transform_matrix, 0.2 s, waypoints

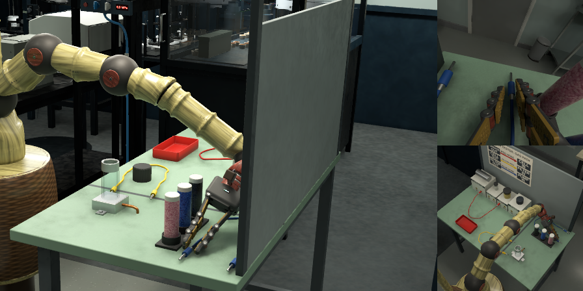R 641 -417 24, -47 -68 -56, -88 33 34, 21. Camera 681 -1843 720, 0 95 -30, 100 1 4
matrix: 0.044 -0.879 -0.475 0.641 -0.653 0.334 -0.680 -0.417 0.756 0.340 -0.559 0.024; gripper: 0.021

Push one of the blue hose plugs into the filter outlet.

matrix: 0.045 -0.878 -0.476 0.639 -0.654 0.335 -0.679 -0.417 0.755 0.342 -0.559 0.022; gripper: 0.000
